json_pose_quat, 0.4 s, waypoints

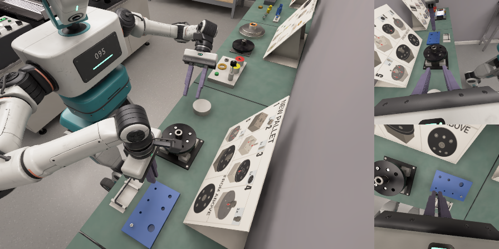R 497 -243 125, 0 0 -100, 18 -98 0, 8. L 452 110 147, 12 -78 -62, -99 -15 0, 40. Base. Camera 710 -409 695, -29 54 -79, 89 46 -1
{"right": {"position": [0.497, -0.243, 0.125], "rotation": [0.001, 0.996, 0.089, 0.002], "gripper": 0.008}, "left": {"position": [0.452, 0.110, 0.147], "rotation": [0.285, 0.683, -0.584, 0.333], "gripper": 0.040}, "base": [0.000, 0.000, 0.000]}

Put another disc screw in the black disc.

{"right": {"position": [0.508, -0.123, 0.129], "rotation": [0.000, 0.984, 0.178, 0.001], "gripper": 0.000}}
